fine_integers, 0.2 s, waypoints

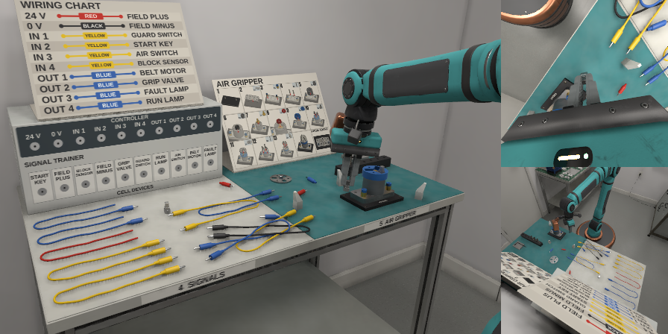R 510 88 95, 2 7 -100, 26 96 7, 8. Base. Camera -397 497 485, 92 -17 -35, -17 -98 2
51016,8841,9488,4044,31023,1121,783,0,0,0

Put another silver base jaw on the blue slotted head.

53760,5689,11275,12498,28168,1670,0,-5,38,0
